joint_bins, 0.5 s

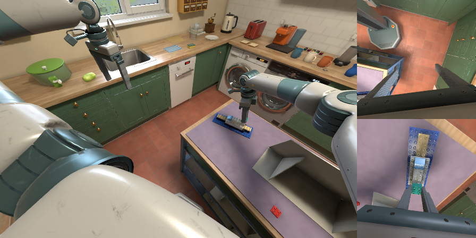R joints 89 2 -112 54 -88 86 -35, 729 -71 964, -2 -31 -95, 100 -4 0, 31. L joints 13 105 -3 117 108 -92 25, 400 543 1204, 0 0 -100, 0 100 0, 128. Torso joints 813. Base. Camera 121 42 1533, 54 32 -78, 51 -86 0

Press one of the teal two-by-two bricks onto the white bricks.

127 129 128 129 127 127 129 3 128 128 128 128 128 128 128 255 128 128 128 128
